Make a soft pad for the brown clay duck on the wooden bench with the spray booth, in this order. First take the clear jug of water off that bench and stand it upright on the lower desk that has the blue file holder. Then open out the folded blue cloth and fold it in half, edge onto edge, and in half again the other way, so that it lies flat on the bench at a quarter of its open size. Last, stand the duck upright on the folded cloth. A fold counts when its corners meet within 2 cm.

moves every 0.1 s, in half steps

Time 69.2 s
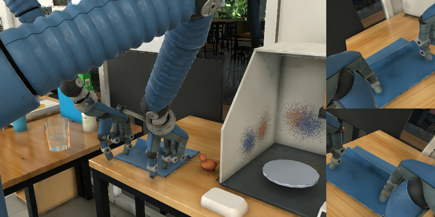C518 R491639505482598504552506585029t526537698i527612700m511570620r481565607e511493398 L450639538507598483427493432029t526463698i527387700m511430620r481435606e365476524

R471500466 L466500461
R477496471i499501500 L473494470
R484488480 L480488478
R492470486 L485468490500502500500
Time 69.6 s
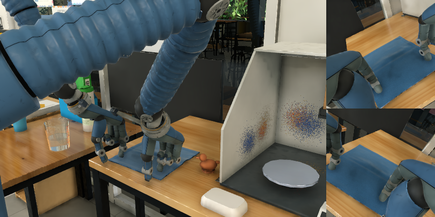C518 R487638500482598504552506585029t526537698i527613700m511570620r481565607e513494395 L446638532507598483427494432029t526463698i527387700m511430620r481435606e363475525

R500450491503498499500 L488448500502502496500e475472496
R513428489509494496500 L483428514507506492500e444466511
R525418484516490491500 L479416523512510486500e418472526
R528422481517488489500 L477422526513512484500
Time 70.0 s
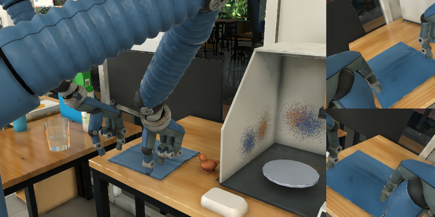C518 R489630499484598508550502587029t526537698i527613700m511570620r481565607e514489388 L444630534510599486425498433029t526463698i527387700m511430620r481435606e355469525

R526438482516490491500 L478434524512510486500
R517460489510492494500 L484458516507508490500
L492478511503504495500
L495492504
